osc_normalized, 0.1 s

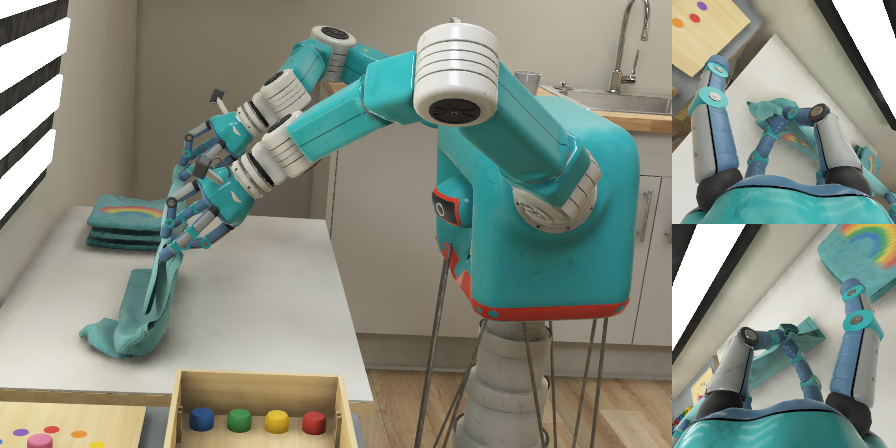R 588 -141 946, 77 -1 -64, -64 0 -77, 0, tips 0 -8 121, 75 0 121, 0 5 119, -75 0 122. L 582 265 939, 75 0 -66, 66 1 75, 0, tips 0 7 121, 75 0 122, 0 -4 119, -75 0 122. Base. Camera 486 1548 1343, -10 -96 -28, -99 8 8

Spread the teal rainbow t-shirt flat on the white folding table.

[-0.040, 0.000, -0.011, -0.005, 0.011, 0.000, 1.00, 0.000, 0.000, 0.000, 0.000, 0.000, 0.000, 0.000, 0.000, 0.000, 0.000, 0.000, 0.000, -0.040, -0.002, -0.009, 0.003, 0.014, 0.000, 1.00, 0.000, 0.000, 0.000, 0.000, 0.000, 0.000, 0.000, 0.000, 0.000, 0.000, 0.000, 0.000, 0.000, 0.000, 0.000]
